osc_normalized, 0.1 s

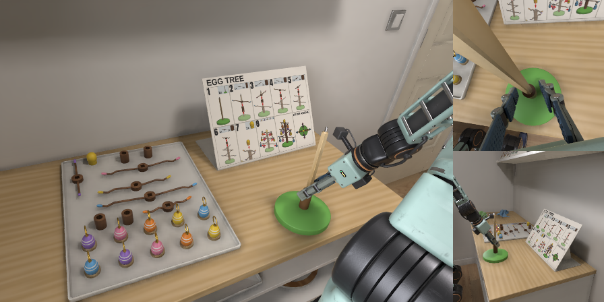R 408 -259 860, 51 17 -85, 33 -94 0, 48. Base. Camera -60 279 1424, 72 -41 -57, -45 -89 7

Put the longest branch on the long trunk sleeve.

[-0.019, -0.005, 0.030, 0.000, 0.000, 0.000, 0.30, 0.000, 0.000, 0.000]
